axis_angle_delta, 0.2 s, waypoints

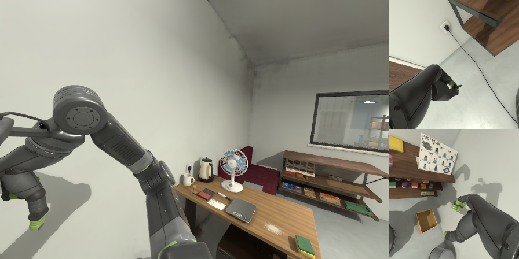R 348 -258 1237, 0 0 -100, 97 25 0, 62, tips 15 8 124, 24 85 125, 6 86 125, -10 40 66, -21 39 60. L -27 490 489, -13 -18 -98, -54 -82 22, 0, tips 14 -42 125, 17 -52 126, 7 -44 65, -10 -42 58, -22 -41 53. Base. Head -84 5. Camera 29 -91 1429, 10 -99 -9, -99 -11 5

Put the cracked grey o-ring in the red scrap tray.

right position: 0.0 0.0 0.0; gripper: 6.3; thumb: 0.0 -0.1 0.0; index: 0.0 0.0 0.0; middle: 0.0 0.0 0.0; ring: 0.0 0.0 -0.1; little: 0.0 0.0 0.0
left position: -1.5 2.7 4.2; rotation: 0.43 -0.57 -0.70 2.6; thumb: 0.2 -1.1 -0.4; index: 0.1 1.0 -0.4; middle: 0.0 -0.1 -0.2; ring: 0.0 -0.1 -0.1; little: 0.0 0.0 -0.1
base: 0.0 0.0 0.0
